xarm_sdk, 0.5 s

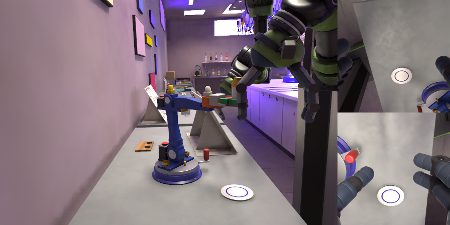R 327 -24 211, 0 0 -100, -97 25 0, 46, tips 0 -32 145, 12 31 146, -12 30 146. L 487 461 320, 0 0 -100, 88 -47 0, 99, tips 0 59 145, 12 -57 147, -12 -57 147. Base. Camera 791 873 415, -22 -96 -18, -97 23 -4
right.set_servo_cartesian([327.5, -24.0, 211.1, 179.8, 0.2, -104.6])
right.set_gripper_position(308)
right.move_thumb(0.0, -32.2, 145.3)
right.move_index(11.5, 30.9, 146.5)
right.move_middle(-11.5, 30.2, 146.0)
left.set_servo_cartesian([487.3, 460.5, 320.4, 179.9, 0.2, 61.9])
left.set_gripper_position(668)
left.move_thumb(0.0, 58.9, 145.3)
left.move_index(11.5, -57.3, 147.0)
left.move_middle(-11.5, -57.2, 147.0)
base.move(0.0, 0.0, 0.0)

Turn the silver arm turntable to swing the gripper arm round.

finish()
